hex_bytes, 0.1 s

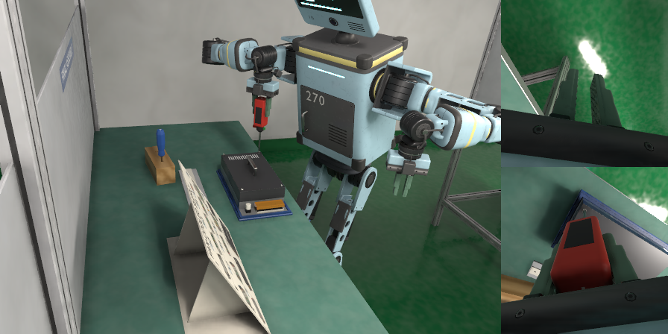R 72 553 1505, 2 100 1, 87 -1 -50, 42. L 480 622 1081, 0 100 -1, 98 0 -22, 16. Base. Camera 806, 3 46 89, 100 -6 0

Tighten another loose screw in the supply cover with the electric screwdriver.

8038027F2800800800B5D800800800800800800DAA800800800
